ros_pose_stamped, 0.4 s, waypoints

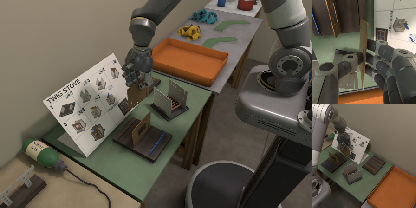R 563 166 241, 15 -1 -99, 98 -12 15, 0, tips 0 -12 175, 30 8 177, 0 8 178, -30 8 177. Base. Camera 118 760 810, 38 -63 -68, -86 -51 -1
pose: {position: {x: 0.5633, y: 0.1658, z: 0.2409}, orientation: {x: 0.747, y: 0.660, z: 0.052, w: 0.055}}
gripper: {position: 0.0000}
thumb: {thumb_x: 0.0000, thumb_y: -0.0117, thumb_z: 0.1746}
index: {index_x: 0.0303, index_y: 0.0079, index_z: 0.1772}
middle: {middle_x: 0.0000, middle_y: 0.0077, middle_z: 0.1777}
ring: {ring_x: -0.0303, ring_y: 0.0076, ring_z: 0.1773}
base: {forward: 0.0000, left: 0.0000, turn_left: 0.000}

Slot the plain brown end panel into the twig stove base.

pose: {position: {x: 0.5442, y: 0.0510, z: 0.2705}, orientation: {x: 0.796, y: 0.600, z: 0.047, w: 0.065}}
gripper: {position: 0.0006}
thumb: {thumb_x: 0.0000, thumb_y: 0.0076, thumb_z: 0.1646}
index: {index_x: 0.0303, index_y: -0.0025, index_z: 0.1727}
middle: {middle_x: 0.0000, middle_y: -0.0032, middle_z: 0.1728}
ring: {ring_x: -0.0303, ring_y: -0.0028, ring_z: 0.1728}
